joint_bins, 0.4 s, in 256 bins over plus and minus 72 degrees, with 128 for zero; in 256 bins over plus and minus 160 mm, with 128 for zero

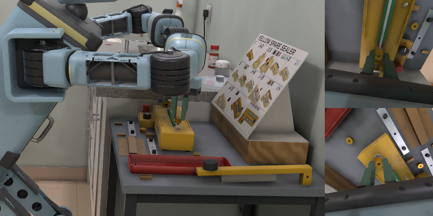R joints 126 27 -87 108 -85 94 -165, 461 -81 105, 0 0 -100, -92 40 0, 19. L joints 137 35 -99 112 -79 85 164, 463 129 104, 0 0 -100, -100 3 0, 19. Torso joints 334. Base. Camera 217 -1636 536, 12 96 -25, 99 -10 9

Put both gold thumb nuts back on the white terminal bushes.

127 128 128 128 127 128 128 32 127 128 128 128 127 128 128 32 128 128 128 128
